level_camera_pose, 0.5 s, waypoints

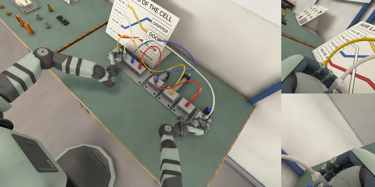R 348 661 215, 67 5 74, 73 9 -67, 11, tips 13 26 104, 21 48 106, 4 51 104, -8 37 46. L -50 661 586, 73 11 67, 68 -4 -73, 11, tips 13 -27 104, 20 -50 105, 5 -50 104, -9 -36 47. Base. Camera 738, 6 89 45, 100 -7 0
R587665304567505574573509433011t500500500i500500500m500500500r500500500 L487665396573511567568496427011t500500500i500500500m500500500r500500500 B500500500

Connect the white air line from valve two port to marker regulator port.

R587667304567505574573509433001t502516495i498492497m500495498 L487666396573511567568496427000t502479491i498510496m499509496
